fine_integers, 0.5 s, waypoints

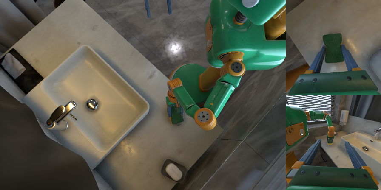R 347 -90 305, -14 97 -18, 99 14 -2, 80. L 255 318 36, -12 45 -88, 97 23 -2, 51. Camera 414 422 1109, 1 -19 -98, -100 1 -1
34661,-8984,30490,-12318,-13969,-10092,8000,25518,31805,3649,-16894,-21328,-4022,5111

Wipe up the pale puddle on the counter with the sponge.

34666,-8995,30491,-12311,-13975,-10099,8000,21836,34576,2495,-16890,-21369,-4096,4952
